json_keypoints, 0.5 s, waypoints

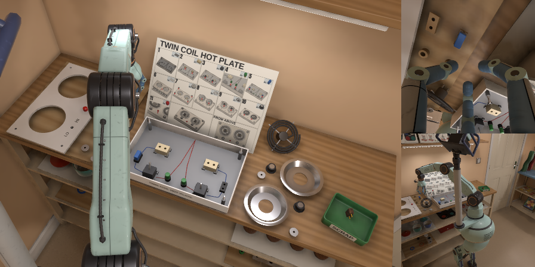R 562 275 95, 1 0 -100, -1 -100 0, 37, tips 0 -26 147, 23 13 147, -23 13 147. Base. Camera -177 -218 1030, 57 17 -80, 35 -94 5
{"arm": {"points": [560.8, 274.9, 215.0, 562.0, 303.2, 95.1, 561.6, 246.7, 95.0], "thumb": [0.0, -26.1, 146.6], "index": [22.6, 13.4, 146.7], "middle": [-23.0, 12.8, 146.9]}, "base": [0.0, 0.0, 0.000]}

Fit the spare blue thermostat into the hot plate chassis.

{"arm": {"points": [583.6, 299.4, 156.5, 584.8, 328.5, 36.8, 584.3, 272.2, 36.3], "thumb": [0.0, -26.1, 146.7], "index": [22.5, 13.2, 146.5], "middle": [-22.7, 13.0, 146.7]}}
